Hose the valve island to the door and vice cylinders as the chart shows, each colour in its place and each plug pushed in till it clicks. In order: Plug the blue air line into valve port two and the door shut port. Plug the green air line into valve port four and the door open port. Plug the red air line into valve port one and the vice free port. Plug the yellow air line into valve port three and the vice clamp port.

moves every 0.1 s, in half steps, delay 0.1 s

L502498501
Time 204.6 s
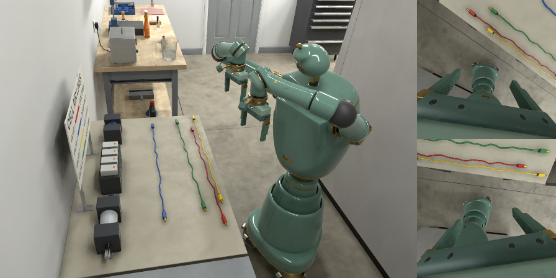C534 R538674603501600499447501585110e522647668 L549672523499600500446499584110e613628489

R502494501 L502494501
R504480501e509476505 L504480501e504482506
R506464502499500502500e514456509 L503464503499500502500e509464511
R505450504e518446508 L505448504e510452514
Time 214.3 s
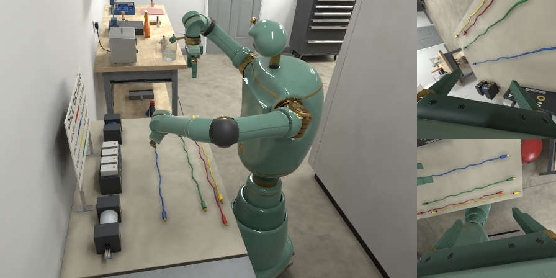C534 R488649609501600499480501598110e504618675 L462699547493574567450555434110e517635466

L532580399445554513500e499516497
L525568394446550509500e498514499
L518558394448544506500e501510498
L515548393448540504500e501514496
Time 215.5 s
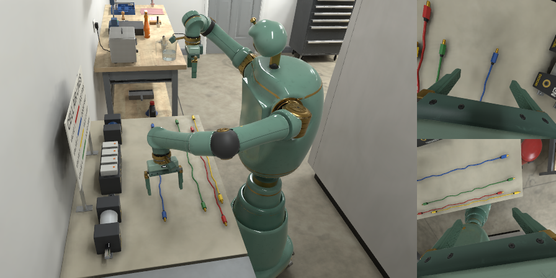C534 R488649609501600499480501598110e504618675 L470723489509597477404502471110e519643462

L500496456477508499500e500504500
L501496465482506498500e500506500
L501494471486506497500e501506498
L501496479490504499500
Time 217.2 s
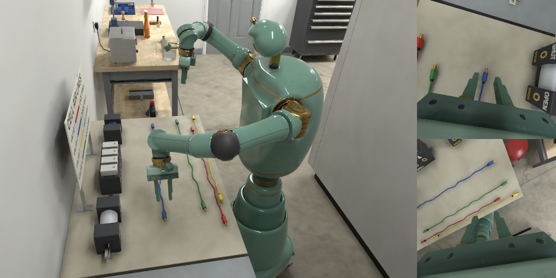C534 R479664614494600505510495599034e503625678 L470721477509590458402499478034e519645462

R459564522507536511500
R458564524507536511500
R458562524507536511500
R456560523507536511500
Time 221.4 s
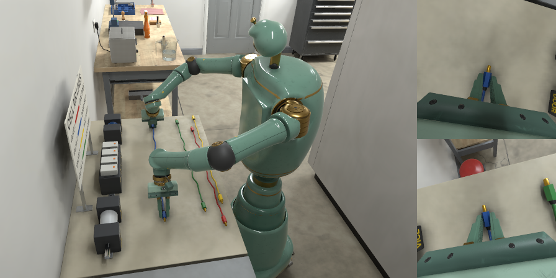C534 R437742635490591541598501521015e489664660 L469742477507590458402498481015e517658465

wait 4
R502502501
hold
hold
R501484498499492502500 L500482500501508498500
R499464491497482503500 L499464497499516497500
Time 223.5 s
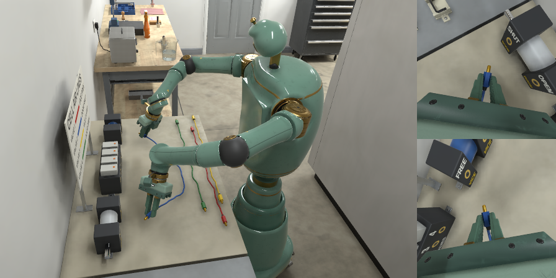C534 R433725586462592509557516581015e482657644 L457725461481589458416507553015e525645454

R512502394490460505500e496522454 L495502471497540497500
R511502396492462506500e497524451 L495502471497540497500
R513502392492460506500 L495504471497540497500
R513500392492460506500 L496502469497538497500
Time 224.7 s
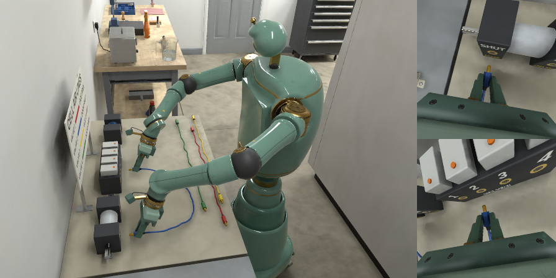C534 R433732532465586464482532593015e483669615 L447733447461589477479516596015e532650448

hold
hold
hold
hold
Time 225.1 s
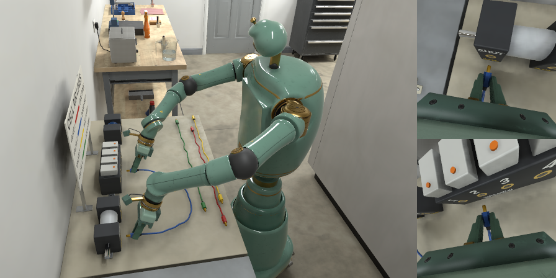C534 R431733532465586463481532593015e484669614 L446733447461589478480515597015e531651449

hold
L502496501
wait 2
L502498501
hold
R499498502 L500498500
R491498501 L492498499
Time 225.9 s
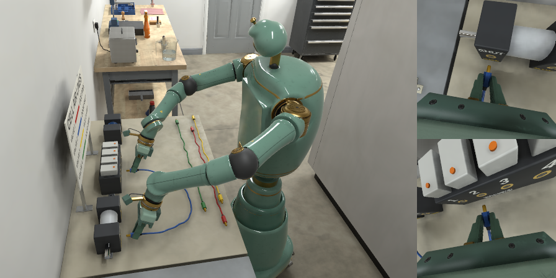C534 R431733532465586463481532593015e484669614 L446733447461589478480516597015e532650448

R484500499 L485498499
R480500497 L482498496
R480500497 L482498496
R482498498 L484498497
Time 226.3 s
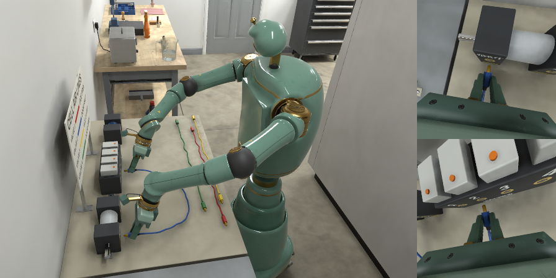C534 R428733532465586463481532593015e484669611 L443733446461589478480515597015e530651450

R486500497 L486500497
R488498498 L488500498
R491498497 L492498499
L494498500
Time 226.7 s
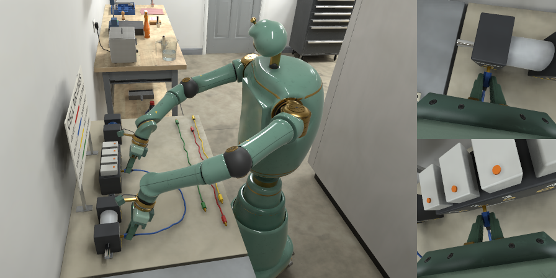C534 R425733531465586463481532593015e485669608 L440733446461589478480516597015e527652452

hold
hold
hold
R489498501 L490498499
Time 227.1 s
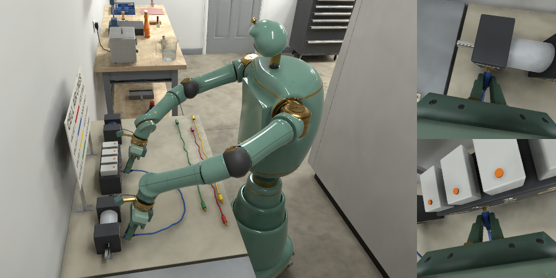C534 R425733531465586463481532593015e485669607 L440733445461589478480515597015e527653453

R482498498 L484498497
R478500497 L480500496
R478500497 L480500496
R477500499 L478500495
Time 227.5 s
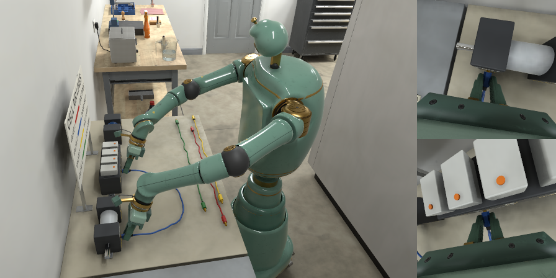C534 R423733531466586463481532593015e486669604 L438733445462590478480515597015e526654454

R477500499 L476500496
hold
hold
R491500501 L492500499
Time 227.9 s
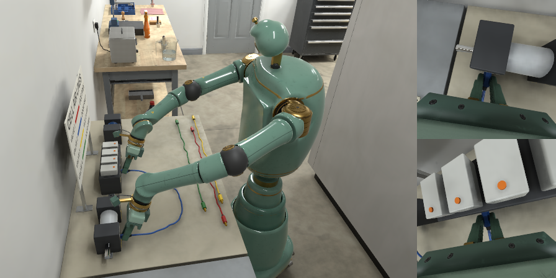C534 R422733531466587463481532593015e487669601 L437733445462590478480515597015e524655456

R499500502 L500498500
R503500503 L504498501
R505498504 L506498502
R505498504 L506498502
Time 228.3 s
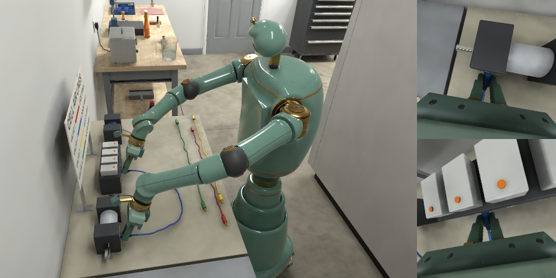C534 R422733531465586463480532593015e486669604 L437733445461589478480516597015e525653454

hold
hold
R504496501500500500500
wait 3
R504498501
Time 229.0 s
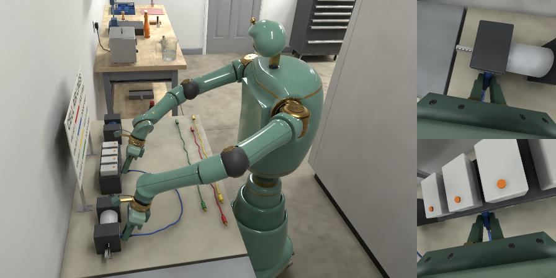C534 R422733531465586463480532593015e486669605 L437733445460589478480516597015e526653454

hold
hold
hold
R502498501
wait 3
R502498501500500500519 L508498503500500500519
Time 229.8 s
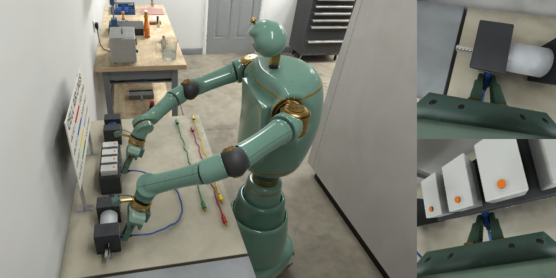C534 R422733531465586463480532593015e486669604 L437733445460589478480516597015e526653454

hold
hold
hold
R502498501 L500498500
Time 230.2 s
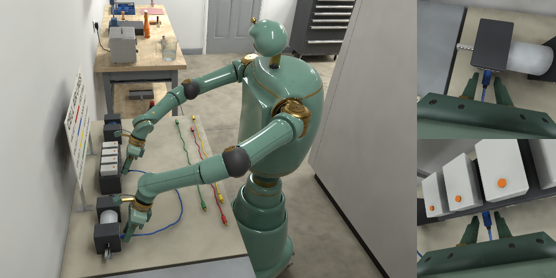C534 R422733530465586463480532593034e486669604 L438733445460589478480516597034e526653453

R509486503500502500500 L506484500
R518470508500504500500 L516468503500496500500
R528454524503514499500 L531454508500484500500
R535450546506528496500 L543452516501470503500
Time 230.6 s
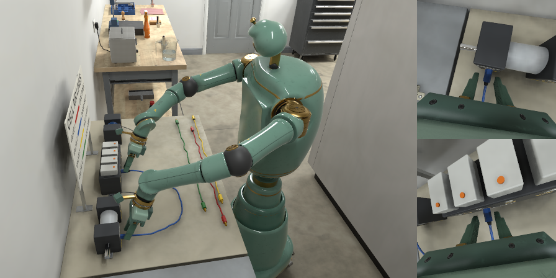C534 R424729531464586464483532593034e484668608 L440729445461589477478516596034e528651452

R537462571508536496500 L550464527503462503500
R537484592508538494500 L554484535503460503500
R535498604506538494500 L557498538503460503500
R537504611506538494500 L558502540503460503500
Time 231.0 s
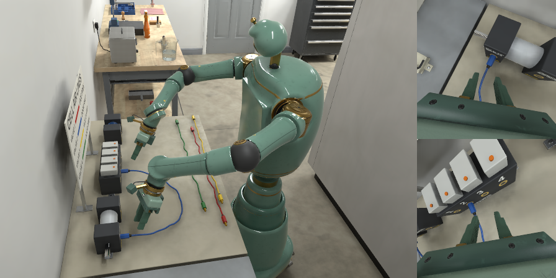C534 R432723547459588477507528596034e481660622 L450723451466589469453513587034e532644448

R537502609508536494500 L556502540503462503500
R539502610508538494500e507488574 L556504540503460503500
R537500609508538494500 L554504539501460503500
R539504612509538492500 L553504543501460503500
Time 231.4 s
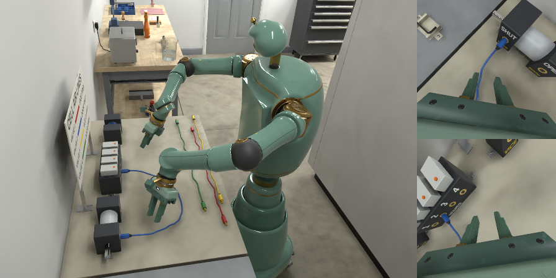C534 R439723569458590492533524591034e481657638 L462724458473588462430509571034e533642448

R540504613509538492500 L555502544503460503500
R543504611508538494500 L559502543503462503500
R542502607508538494500 L558500540503462503500
R540500606508538494500 L556500540503462503500
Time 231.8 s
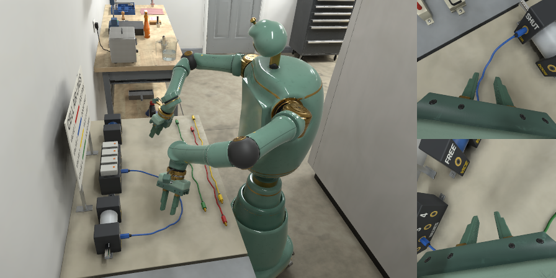C534 R447724591461592507557518581034e484654653 L474724467482588457413506550034e531641449

R540502608509538492500 L558502542503460503500
R538502608508538494500 L558502542501460503500
R538502608508538494500 L558500542501462503500
R540502608508538494500 L558500542503462503500
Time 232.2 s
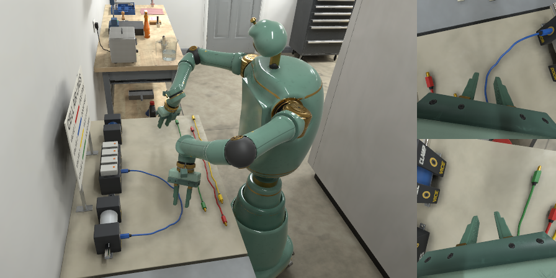C534 R455724613468592521577512563034e490652666 L486724475492589454403503523034e529642451

R542500607508538494500 L558502542503462503500
R542500607508538494500 L558502542503460503500
R542508602509538492500 L558508542504460501500
R538518595509536492500 L556516540504462501500
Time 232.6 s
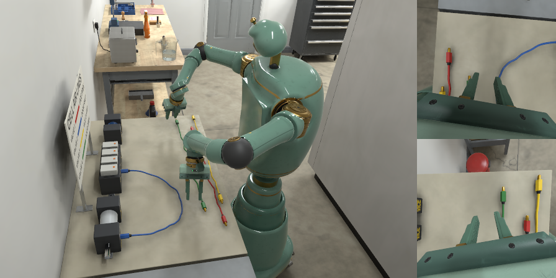C534 R463724635479592533591506541034e499650678 L498725484502590456400500495034e527644452

R530524573508530496500 L546522532501468503500
R522526547507524498500 L534522526501478503500
R513516525 L518516515502488501500
R504506508503504499500
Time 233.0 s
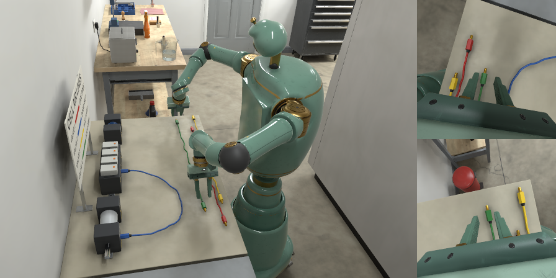C534 R469729648489591541597502522034e505652685 L507729491509590458403498475034e526650454

hold
hold
R502516501500498500500 L500518500500502500500
R502536501498496499500 L499536502
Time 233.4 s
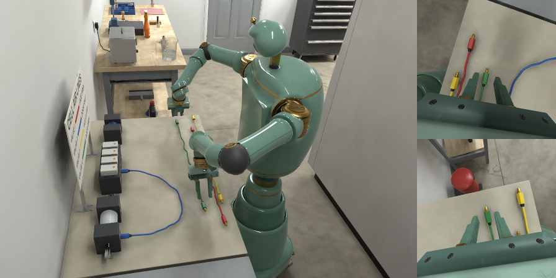C534 R469730648489591541598501522034e505652685 L507730491510590458403499474034e526651454

R502550501 L502552501500504500500
R503550499500498500500 L500554500
R503538499 L500540500
R502522501 L500520500
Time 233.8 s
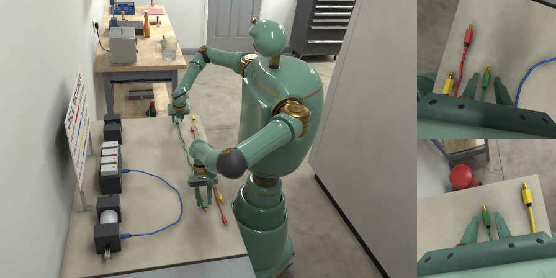C534 R469740648489591541597501524034e504656683 L507740491509590458403499476034e525657455

R502510501 L500508500
hold
hold
R500500500500500500466 L502500501500500500466
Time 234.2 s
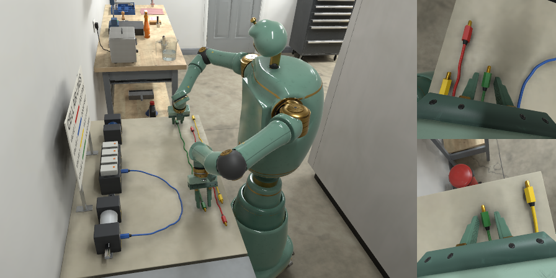C534 R469742648489591541597501524034e504658683 L507742491509590458403499476034e525658456

hold
hold
hold
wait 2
R501482498500492500500 L500482500500508500500
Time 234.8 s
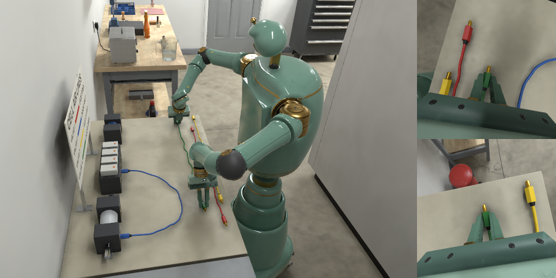C534 R469742648489591541597501524015e504658683 L507742491509590458403499476015e525658456

R497466495500484500500 L494466500500516500500
R482456479500474500500 L476456496500526500500
R466458461500468500500 L457456490500534500500
R450464441500466500500 L437464485500536500500e501470496
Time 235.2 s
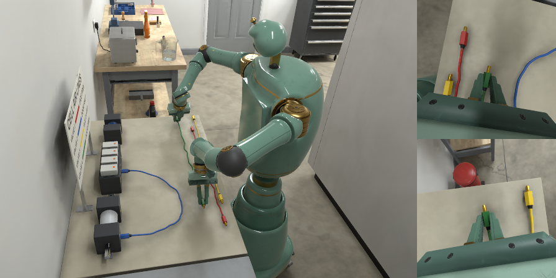C534 R468736647484591539594501534015e504655684 L505737491505590457401499487015e524654455

R443472430500466500500 L428476482500536500500e500478500
R442478426500464500500 L423480483499538502500
R442480426499462502500 L423478485499540502500
R443480424497464501500 L423476485499538502500
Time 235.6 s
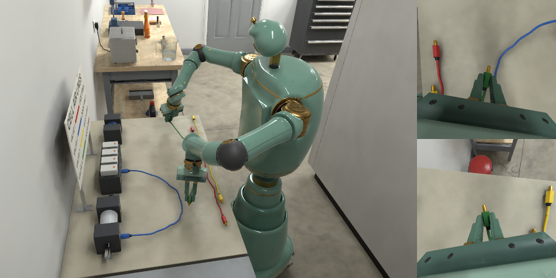C534 R457730633476591534582501557015e496652675 L490731488493590458401499513015e524648456

R441478423498464499500 L423478483500538500500
R443478424500464500500 L424480481502538501500
R448480423499464502500 L428480482502538501500
R460484417499464502500 L437484485499538502500
